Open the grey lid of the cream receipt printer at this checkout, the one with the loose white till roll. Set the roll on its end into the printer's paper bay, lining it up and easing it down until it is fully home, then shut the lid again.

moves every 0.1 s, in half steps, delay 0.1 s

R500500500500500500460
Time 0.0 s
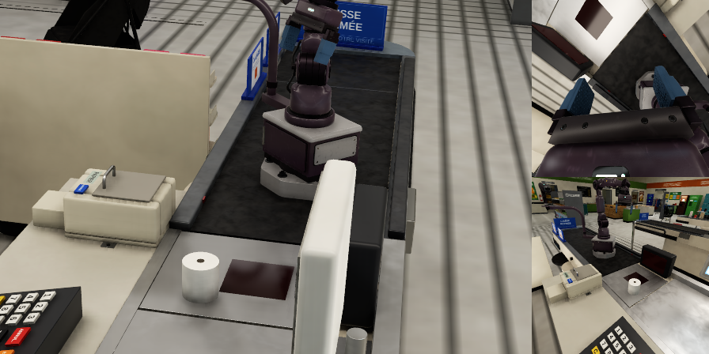C525 R527640715470593478431495572094e539595801

R486506492493516492460
R468514479483544482460
R452520472478566473460
R442524466475578468476
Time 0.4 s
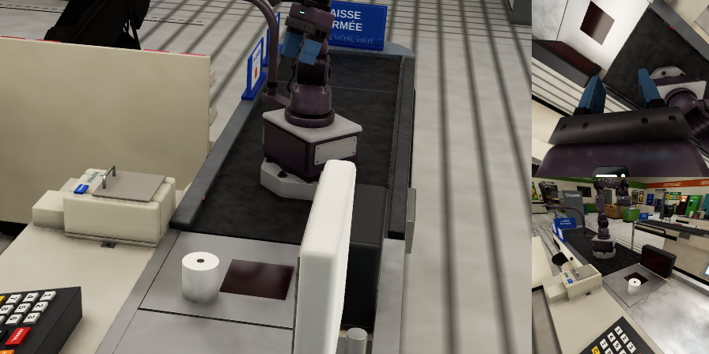C525 R522642712473593477448506585042e540595799

R436526465473586465500
R436526467475588464500
R435528470476586465500
R435528470479586466500
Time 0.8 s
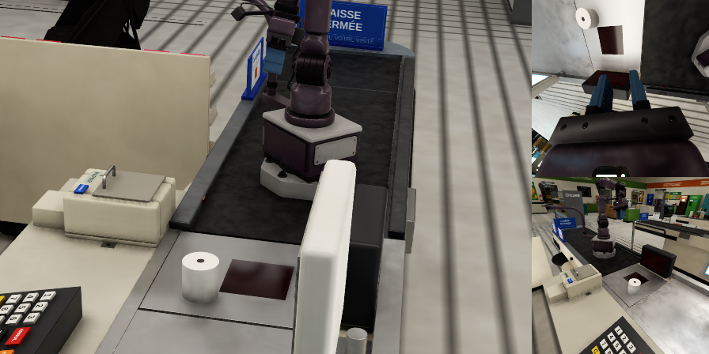C525 R508648704483595473514529595029e539594790

R434528473480588465500
R433530476483590466500
R433530478483590466500
R434532480484588468500
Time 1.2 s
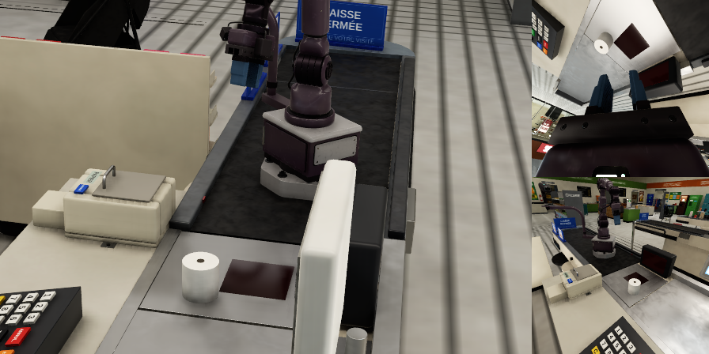C525 R494655699488595470576528559029e534594780

R433532483484588468500
R432534486484590468500
R431534488485590469500
R430534494485590469500
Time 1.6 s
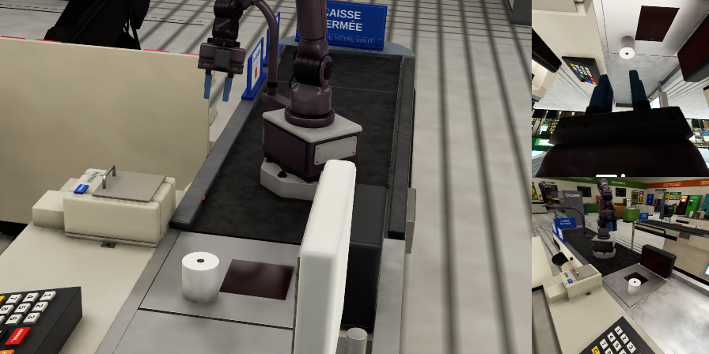C525 R479662695490593466599509495029e528596771

R429536496485592469500
R429538501484592472500
R429540504482590473500
R429540508481590474500
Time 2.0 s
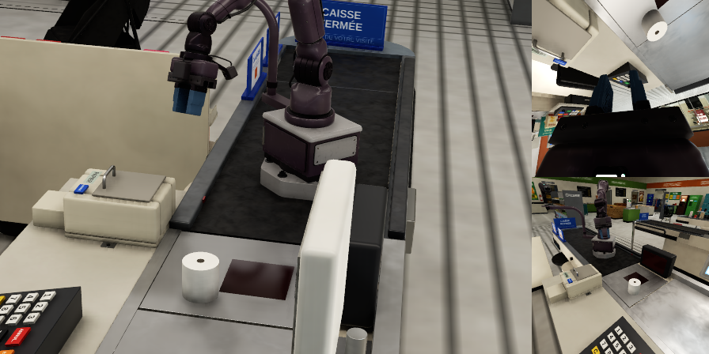C525 R464670695486592463573485433029e522599763

R428540511479592475500e479520463
R429540513477592476500
R430542514476590477500
R429542517476590477500
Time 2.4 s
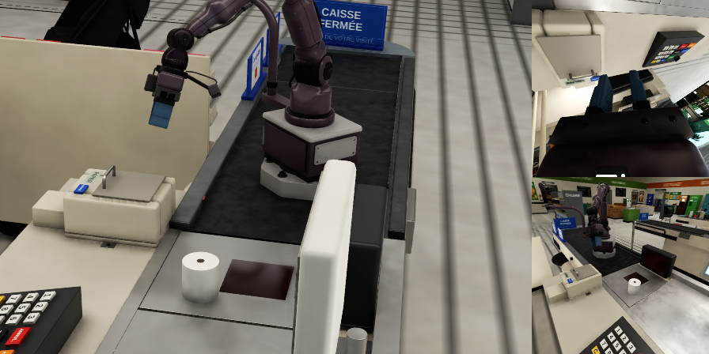C525 R448679697477589461510463408029e517604755

R430542519474590478500
R431542521471590477500
R434544521469590478500
R436544525468588479500
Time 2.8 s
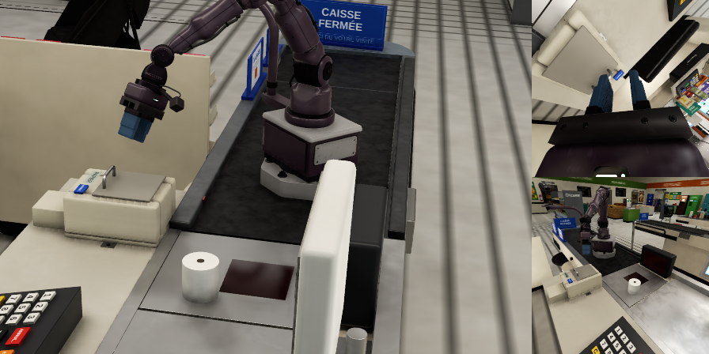C525 R433688701466586463445450434029e510610748

R440542527468584484500
R444540527469580485500
R454534524475568489500
R466526521480552493500
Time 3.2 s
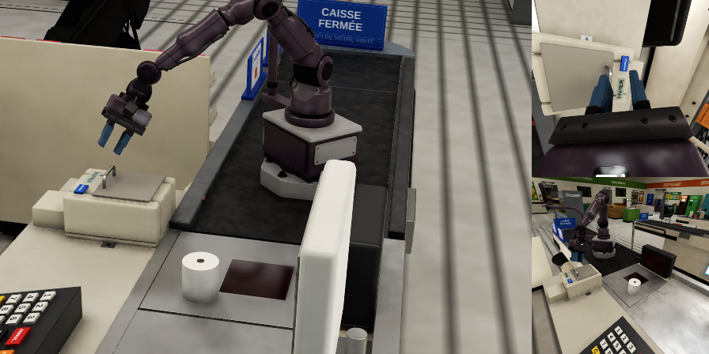C525 R420698707455583467414450491029e504618743

R482516513486532496500
R492508507495514498500
hold
R500500500500500500500
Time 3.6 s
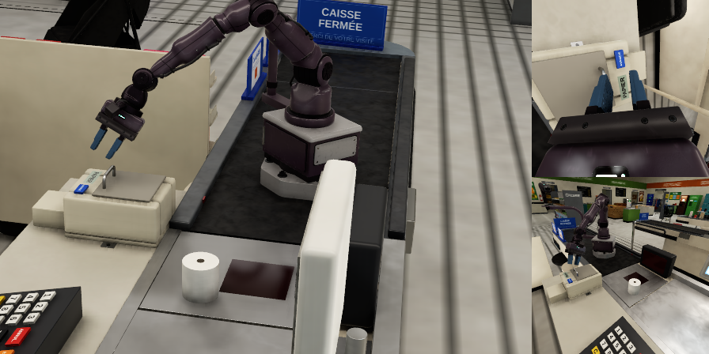C525 R416701709451582470413453513029e502621740

R500500500
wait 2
R512524514
R523546524499502498500
R521554520
R510550513e470508519
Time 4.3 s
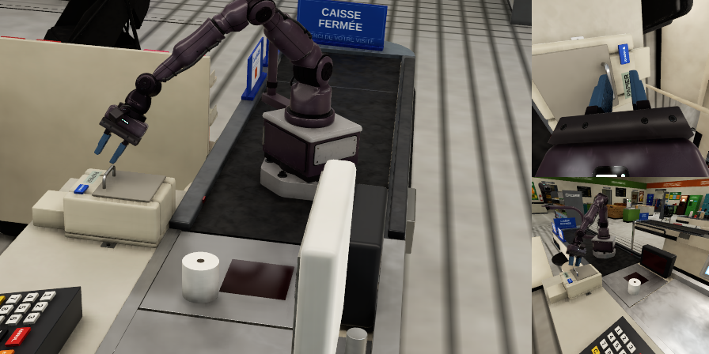C525 R419706712451582470413453514029e500620742

R500542504e472514511
R495532498e479516503
R495518498498500501500e488512500
R497504499e496504500
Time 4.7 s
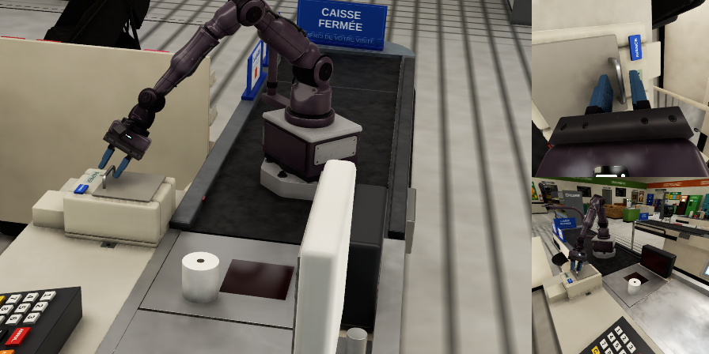C525 R419715713451582470413453514029e494623745

hold
hold
R500500500500500500479
hold
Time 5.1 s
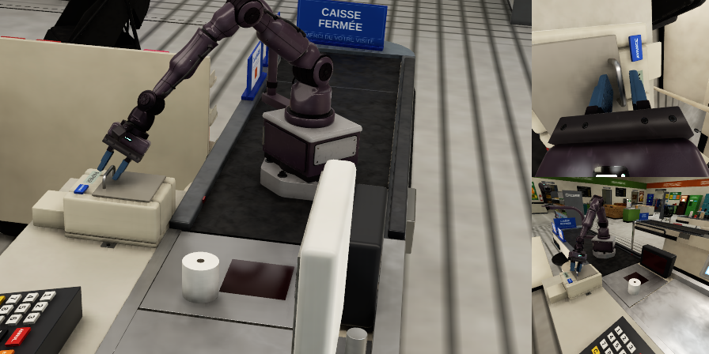C525 R419715713451582470413453515029e494623745

hold
hold
R503498501
R509480500501502506500
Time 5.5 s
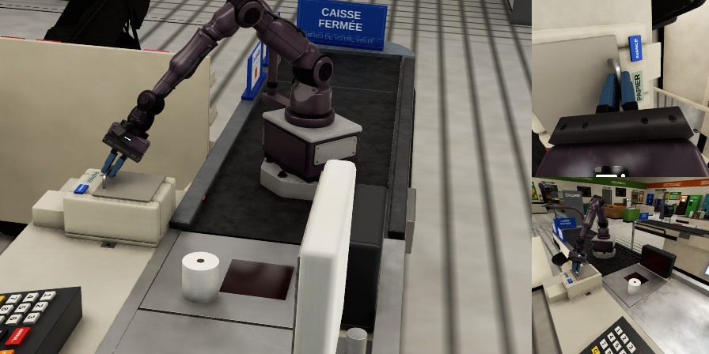C525 R419715713451582470413453514008e494623745

R515460498502502512500
R526450497502500515500
R532448496503500517500
R540448493503500517500
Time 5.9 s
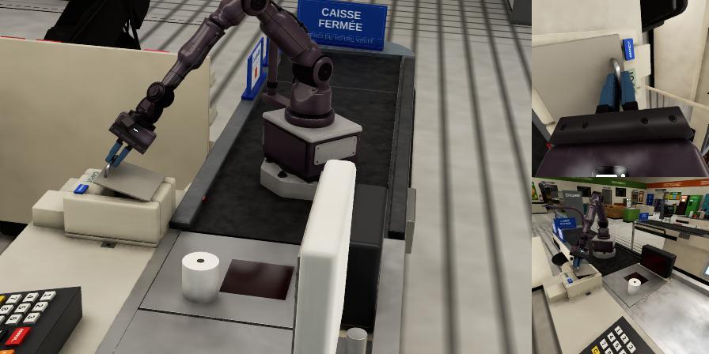C525 R422707713443577472418444513008e497617749

R546450492502500520500
R552456491502500520500
R555464492502500520500
R560472492502498520500
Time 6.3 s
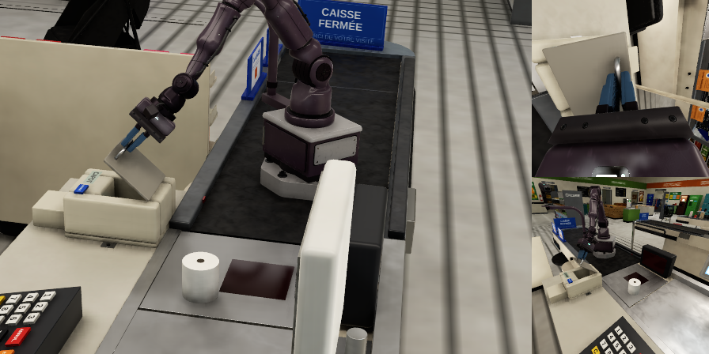C525 R431696711432568474428432512008e501609759

R564478491502498520500
R566486490504500519500
R566494490505500518500
R564502491504500516500
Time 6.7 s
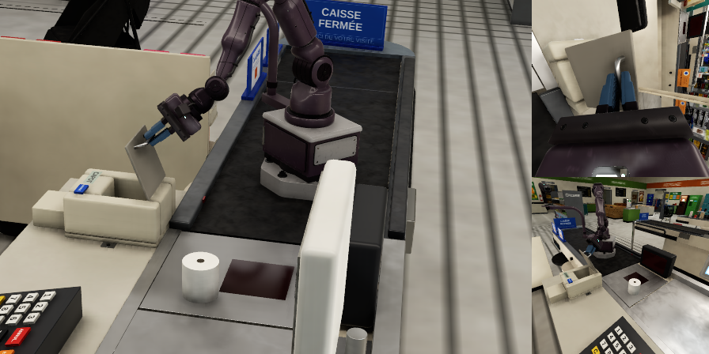C525 R445691709422557475439421511008e508605760

R561508491504498516500
R552512494503498514500
R538512494504500511500
R521508497503500505500
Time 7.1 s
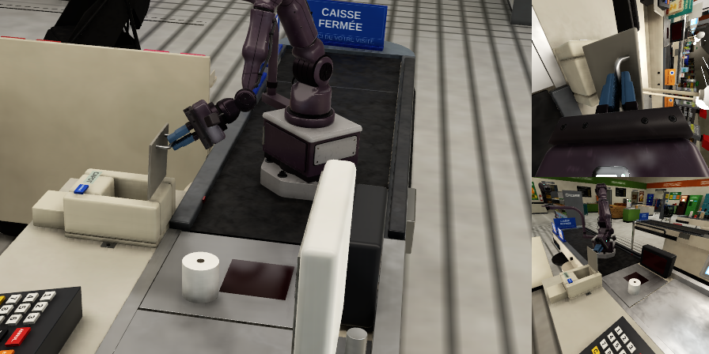C525 R457692707415547475450414509008e512605756

hold
R501502502
hold
R501502502502500499519
hold
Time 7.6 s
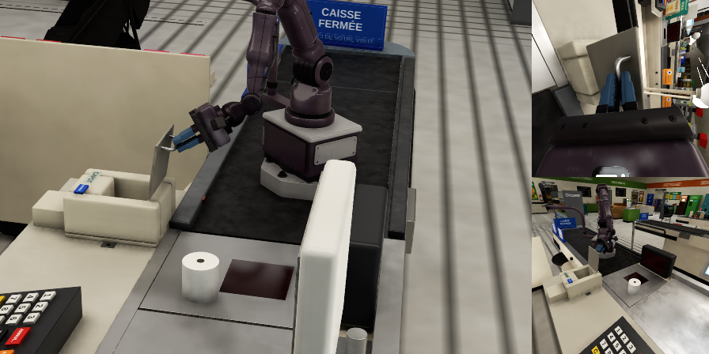C525 R458693707415546475451413509008e512606754

hold
hold
R502498499
R529482507
R563464517
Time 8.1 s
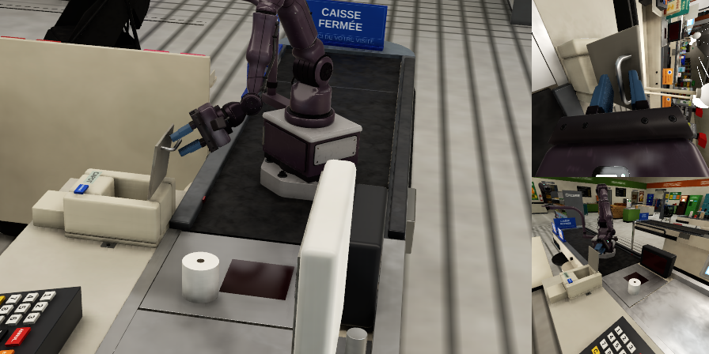C525 R459693707415546476450414509027e512606754

R555470515
R523490508
hold
hold
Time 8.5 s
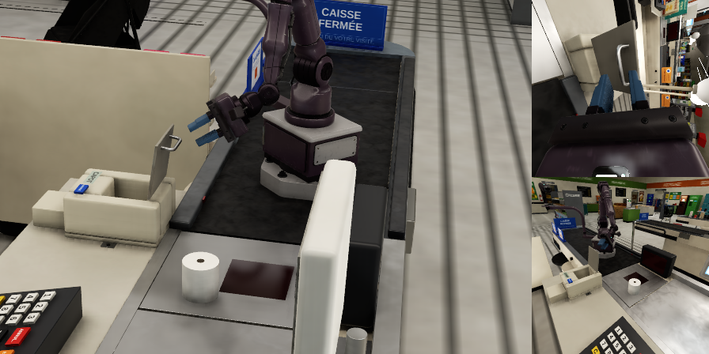C525 R468688710415546476450414509027e519601759

R480496472494494494540
R460494445486486487540
R451494429482482480540
R448494421481480479535
